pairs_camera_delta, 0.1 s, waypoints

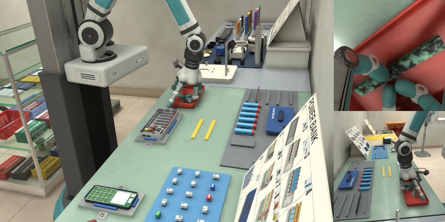R 77 -49 1399, -14 85 50, 93 28 -22, 14, tips 0 -15 132, 109 -35 133, 9 13 132, -9 12 133, -112 -37 130. Base. Camera 1343, -7 -90 -44

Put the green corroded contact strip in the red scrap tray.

position x=+0 y=+0 z=-1 rotation rx=+0.0 ry=+0.0 rz=+0.1 grip=+1 thumb thumb_x=+0 thumb_y=+1 thumb_z=+0 index index_x=+4 index_y=-1 index_z=-4 middle middle_x=+0 middle_y=+1 middle_z=+0 ring ring_x=+0 ring_y=+0 ring_z=+0 little little_x=-1 little_y=+0 little_z=-1 | base forward=+0 left=+0 turn_left=+0.0
